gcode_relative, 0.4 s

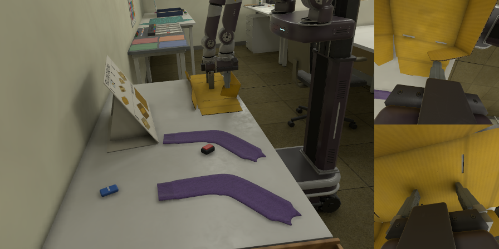R 472 -97 15, 1 0 -100, 0 -100 0, 92. L 426 157 89, 0 0 -100, -100 -1 0, 0. Base. Camera 672 1447 556, -3 -89 -45, -99 8 -8

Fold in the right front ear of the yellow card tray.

T2 G91 G1 X66.7 Y17.5 Z18.4 A-0.2 B-0.3 C0.0 S0.0
